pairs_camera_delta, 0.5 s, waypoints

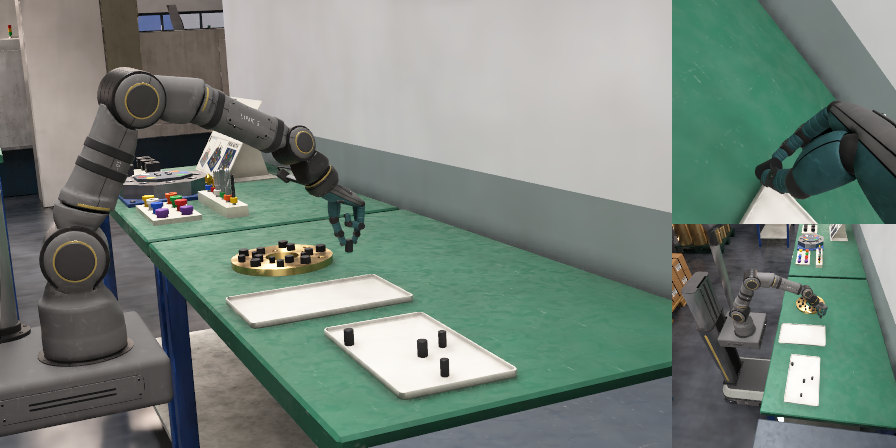R 23 28 1661, 5 98 20, 90 -13 42, 3, tips 12 29 105, 13 52 106, 6 37 55. Base. Camera 441, -5 -98 -20

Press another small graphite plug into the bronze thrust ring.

position x=-47 y=-15 z=+105 rotation rx=-0.3 ry=-7.2 rz=-1.8 grip=-2 thumb thumb_x=+1 thumb_y=+8 thumb_z=-3 index index_x=+1 index_y=-8 index_z=-2 middle middle_x=+0 middle_y=+0 middle_z=+0 | base forward=+0 left=+0 turn_left=+0.0
